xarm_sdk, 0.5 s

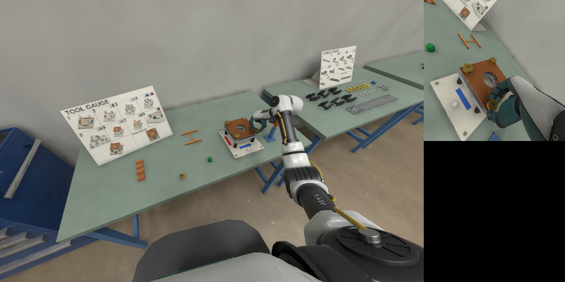R 571 -373 964, 0 0 -100, 82 58 0, 20, tips 14 28 124, 24 62 126, 6 63 125, -10 40 62, -21 40 56. Base. Head -12 48. Camera 74 -21 1502, 65 -14 -75, -21 -98 0
arm.set_servo_cartesian([570.6, -373.1, 963.6, -179.8, 0.1, 125.3])
arm.set_gripper_position(173)
arm.move_thumb(13.6, 27.8, 123.7)
arm.move_index(24.5, 61.9, 125.7)
arm.move_middle(6.2, 62.8, 125.2)
arm.move_ring(-9.6, 40.4, 61.7)
arm.move_little(-20.6, 39.5, 55.5)
base.move(0.0, 0.0, 0.0)
head.move(-12.0, 48.0)

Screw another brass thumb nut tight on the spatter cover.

arm.set_servo_cartesian([570.7, -373.0, 963.7, -179.8, 0.2, 61.5])
arm.set_gripper_position(42)
arm.move_thumb(17.1, 46.1, 118.3)
arm.move_index(22.3, 50.3, 122.0)
arm.move_middle(6.2, 53.3, 121.7)
arm.move_ring(-9.6, 41.3, 57.4)
arm.move_little(-20.9, 40.1, 53.2)
